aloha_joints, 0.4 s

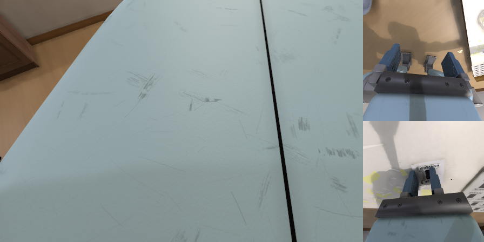R joints 11 38 -28 25 71 -41 -10, 322 -713 116, 0 0 -100, -48 -88 0, 28. L joints 27 13 -58 102 30 -104 62, 439 23 461, 0 0 -100, 0 -100 0, 94. Torso joints 4. Camera 78 -62 1054, 8 -45 -89, -99 -17 0
[0.465, 0.230, -1.014, 1.772, 0.527, -1.811, 1.078, 1.00, 0.186, 0.668, -0.485, 0.433, 1.243, -0.720, -0.169, 0.30, 0.004]

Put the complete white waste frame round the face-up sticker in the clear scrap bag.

[0.465, 0.229, -1.014, 1.772, 0.527, -1.811, 1.077, 1.00, 0.181, 0.672, -0.487, 0.449, 1.237, -0.722, -0.153, 0.25, 0.004]
